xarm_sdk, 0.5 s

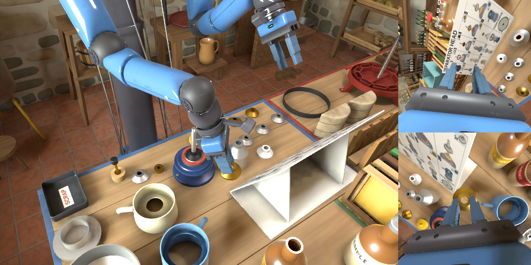R 632 -9 221, 22 26 -94, 77 -64 0, 27. L 529 260 384, 64 7 -77, -75 -19 -64, 39. Base. Camera 987 -316 776, -61 38 -69, 52 85 1
right.set_servo_cartesian([631.6, -9.5, 221.4, 179.8, -20.2, 50.2])
right.set_gripper_position(241)
left.set_servo_cartesian([529.3, 260.2, 384.3, -140.1, -3.9, -79.2])
left.set_gripper_position(349)
base.move(0.0, 0.0, 0.0)

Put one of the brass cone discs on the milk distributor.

right.set_servo_cartesian([505.7, -9.5, 238.8, 179.9, -20.0, 66.8])
right.set_gripper_position(2)
left.set_servo_cartesian([529.1, 260.5, 384.6, -140.1, -3.9, -79.2])
base.move(0.1, -0.2, 0.0)
